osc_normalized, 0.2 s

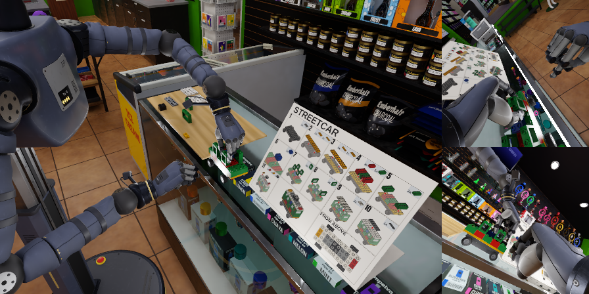R 456 -48 73, 78 37 -50, 45 22 86, 0, tips 21 44 80, 18 47 124, 6 43 74, -10 40 66, -22 39 60. L 548 26 92, 0 -2 -100, -47 88 -1, 16, tips 15 -25 124, 15 -66 126, 7 -45 63, -10 -43 56, -22 -42 51. Base. Camera 511 -748 674, 2 82 -58, 100 -3 0

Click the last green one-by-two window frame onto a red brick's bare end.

[0.000, 0.000, 0.000, 0.000, 0.000, 0.000, 1.00, 0.000, 0.000, 0.000, 0.000, 0.000, 0.000, 0.000, 0.000, 0.000, 0.000, 0.000, 0.000, 0.000, 0.000, 0.000, 0.001, 0.000, -0.008, 0.000, 0.000, 0.000, 1.00, 0.000, 0.000, 0.000, 0.000, 0.000, 0.000, 0.000, 0.000, 0.000, 0.000, 0.000, 0.000, 0.000, 0.000, 0.000, 0.000, 0.000, 0.000]
